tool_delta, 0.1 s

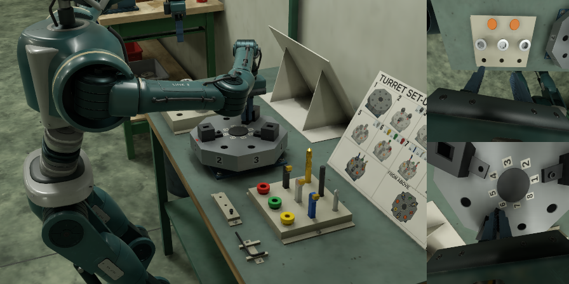R 72 693 1449, 0 100 0, -97 0 -24, 8. L -134 516 1723, 0 100 0, 12 0 -99, 54. Base. Camera 798, -2 47 88, 100 4 0

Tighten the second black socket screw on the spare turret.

R500500500500500506492 L500500500 B500500500
